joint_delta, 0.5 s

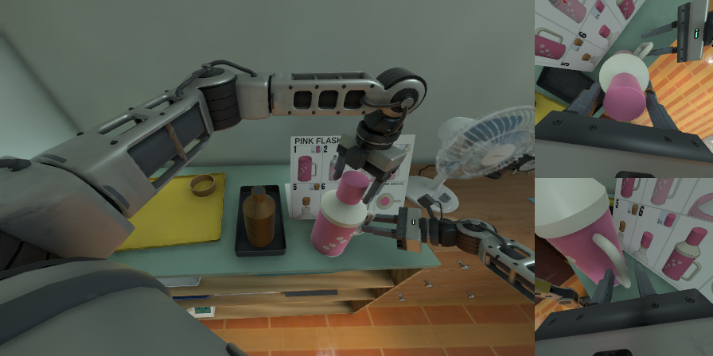R joints 55 37 -76 65 -45 52 -92, 519 -86 104, 7 87 -48, 100 -8 0, 36. L joints 93 11 -88 80 -87 93 -143, 470 1 265, 0 0 -100, -53 -85 0, 80. Torso joints 488. Base. Head 28 43. Camera 114 40 567, 65 34 -68, 47 -88 0

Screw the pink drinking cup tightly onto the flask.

R515610530549523575499500 L590482539452571575483500 B500500500 E499500
